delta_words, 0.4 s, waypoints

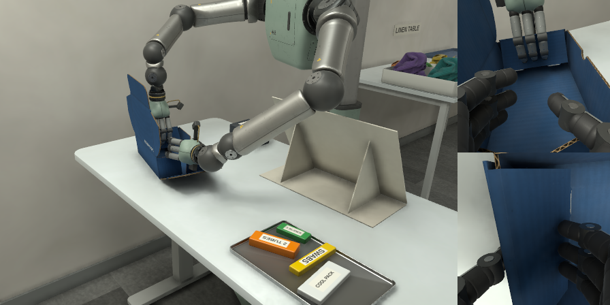R -249 559 1473, 1 100 -3, 45 -3 -89, 42, tips 0 -28 144, 23 32 146, 0 32 146, -23 32 147. L -148 520 1285, -46 21 86, 88 24 41, 30, tips 0 23 144, 23 -25 146, 0 -24 147, -23 -33 147. Base. Camera 1361, 1 38 92, 100 -2 0

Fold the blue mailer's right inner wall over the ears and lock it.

R down 4 away 2 tipaway 1 ccw 1 tipleft 1 close 19t500506499i500496500m500497500r500498500 L right 2 down 4 tipaway 0 open 2t500502500i500500500m500500500 B499500500
